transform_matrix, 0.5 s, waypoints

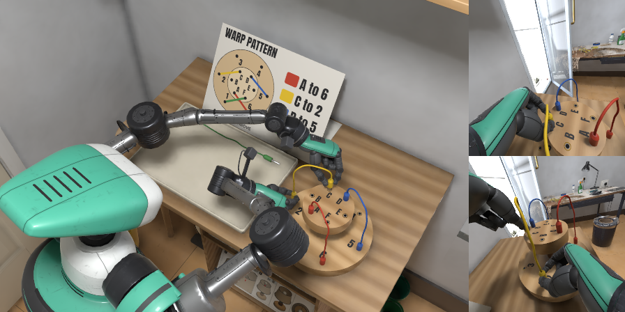R 564 -139 99, 75 -4 -66, -5 -100 0, 1, tips 16 35 124, 17 58 125, 7 45 63, -10 43 56, -22 42 51. L 624 -211 186, -18 -44 -88, -74 65 -17, 2, tips 15 -35 124, 16 -59 125, 6 -45 62, -10 -43 56, -22 -41 51. Base. Camera -52 -639 1356, 38 45 -80, 72 -69 -5
right matrix: 0.659 -0.053 0.751 0.564 -0.035 -0.999 -0.039 -0.139 0.752 -0.001 -0.660 0.099; gripper: 0.001; thumb: 0.016 0.035 0.124; index: 0.017 0.058 0.125; middle: 0.007 0.045 0.063; ring: -0.010 0.043 0.056; little: -0.022 0.042 0.051
left matrix: -0.644 -0.744 -0.178 0.624 -0.625 0.645 -0.439 -0.211 0.441 -0.171 -0.881 0.186; gripper: 0.002; thumb: 0.015 -0.035 0.124; index: 0.016 -0.059 0.125; middle: 0.006 -0.045 0.062; ring: -0.010 -0.043 0.056; little: -0.022 -0.041 0.051
base: 0.000 0.000 0.000

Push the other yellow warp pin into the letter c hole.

right matrix: 0.658 -0.059 0.750 0.564 -0.040 -0.998 -0.044 -0.139 0.752 -0.001 -0.660 0.099; gripper: 0.000; thumb: 0.020 0.061 0.113; index: 0.021 0.031 0.112; middle: 0.006 0.045 0.063; little: -0.021 0.041 0.052
left matrix: -0.644 -0.744 -0.178 0.623 -0.625 0.646 -0.438 -0.212 0.441 -0.171 -0.881 0.177; gripper: 0.000; thumb: 0.020 -0.072 0.104; index: 0.023 -0.023 0.104; ring: -0.011 -0.042 0.056; little: -0.021 -0.041 0.051
base: -0.001 0.001 0.000
